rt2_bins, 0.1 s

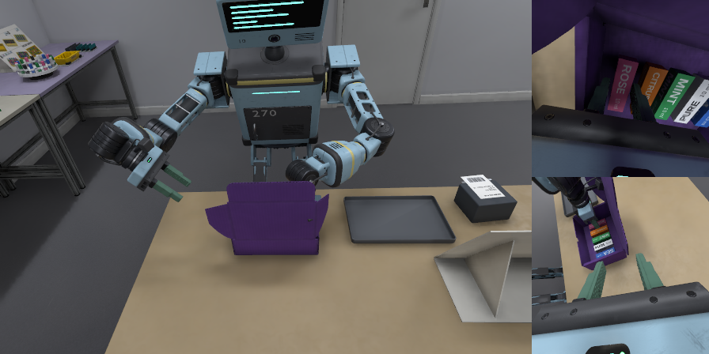R 654 -237 250, 9 73 -68, 99 -16 -5, 49. L 586 77 26, 1 0 -100, -1 -100 0, 34. Base. Camera 1321 47 782, -80 -8 -60, -5 100 -6

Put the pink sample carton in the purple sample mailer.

0 128 128 128 128 128 128 141 128 128 128 128 128 128 162 128 128 128
